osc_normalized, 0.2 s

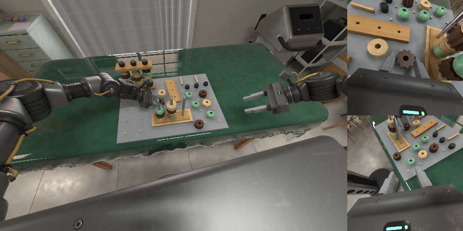R 357 -391 174, 33 69 -65, 90 -43 0, 54. L 566 -53 36, -5 -77 -64, -100 6 0, 45. Camera 118 -17 596, 52 -13 -84, -24 -97 0

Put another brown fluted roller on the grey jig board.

[0.000, 0.000, 0.000, 0.000, 0.000, 0.000, 0.01, 0.000, -0.001, -0.006, 0.000, 0.000, 0.000, 0.22]
